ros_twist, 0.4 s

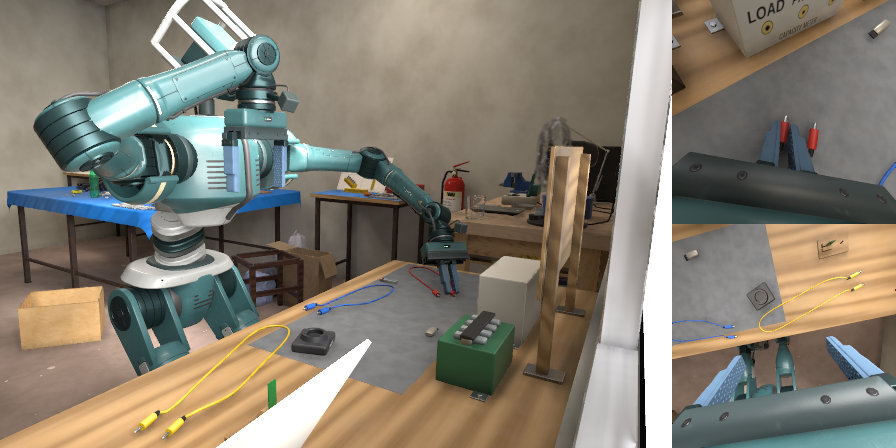R 363 -205 304, 0 0 -100, 0 -100 0, 110. L 559 301 16, 38 -43 -82, -74 -67 0, 11. Base. Camera 904 -834 375, -51 84 -17, 85 52 2

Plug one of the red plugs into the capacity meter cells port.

right_twist: {linear: {x: 0.000, y: 0.000, z: 0.000}, angular: {x: 0.00, y: 0.00, z: 0.00}}
right_gripper: {position: 0.110}
left_twist: {linear: {x: 0.003, y: -0.002, z: 0.015}, angular: {x: 0.00, y: 0.00, z: 0.00}}
left_gripper: {position: 0.000}
cmd_vel: {linear: {x: 0.000, y: 0.000}, angular: {z: 0.000}}
